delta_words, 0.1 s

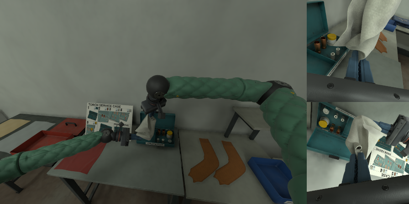R -10 329 447, -13 91 40, -84 11 -52, 3. L -86 537 475, 95 25 16, 16 1 -99, 2. Camera 719, 0 49 87, 100 0 0

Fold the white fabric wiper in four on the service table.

R right 10 down 8 near 4 ccw 5 tipleft 3 open 2 L left 20 up 14 near 2 cw 2 tipleft 5 close 2
